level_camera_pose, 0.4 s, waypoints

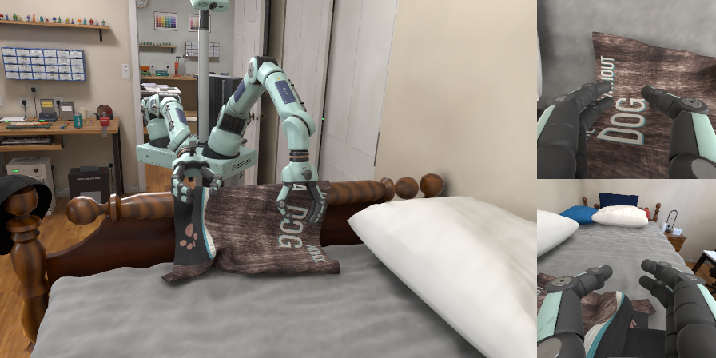R -174 415 1070, 35 28 -90, -93 0 -36, 46, tips 0 -35 177, 15 33 178, -15 33 178. L 125 512 1140, 7 97 -23, -95 0 -31, 47, tips 0 35 176, 15 -33 178, -15 -34 178. Camera 1526, 2 32 95, 100 -5 0
R457604518535528410407500464046t500500500i500500500m500500500 L531628535507597477405500469047t500500500i500500500m500500500

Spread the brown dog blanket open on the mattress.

R456599519535530411407500464051t500496500i500504500m500504500 L532624533507597477405500469050t500503500i500497500m500497500
